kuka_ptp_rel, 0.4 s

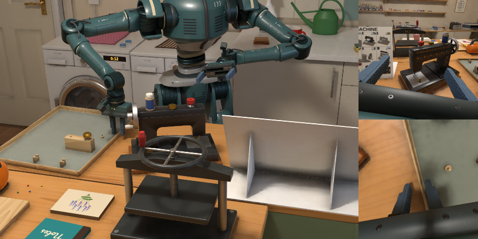R joints 73 87 -102 112 -103 64 -114, 325 -432 32, -1 0 -100, -62 -78 1, 27. L joints 66 27 -101 128 -29 -63 -100, 413 -74 229, 76 -64 -6, -64 -74 -21, 110. Torso joints 478. Base. Camera 2088 -742 888, -87 27 -42, 31 95 -3

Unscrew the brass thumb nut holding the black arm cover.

R: PTP_REL {A1 -0.65, A2 -0.98, A3 -1.16, A4 -1.09, A5 -0.62, A6 -1.73, A7 0.30}
L: PTP_REL {A1 -0.49, A2 -0.02, A3 -0.30, A4 -0.48, A5 -0.82, A6 0.25, A7 0.36}
SET_torso({t1 4.2})
